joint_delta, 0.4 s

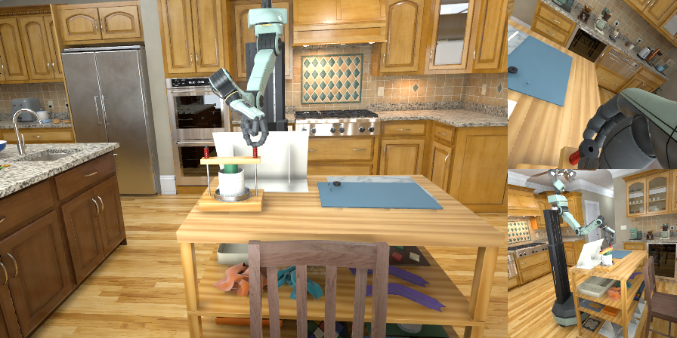R joints 24 43 71 38 -104 -67, 707 -147 259, -1 0 -100, 56 83 0, 24, tips 19 35 148, 31 78 149, 7 78 150, -13 49 73. Torso joints 842. Base. Camera 1943 -247 496, -96 7 -27, 9 100 -3

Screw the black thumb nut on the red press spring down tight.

R470392703345607860485t502519494i499493498m500489496r500502495 B500500500
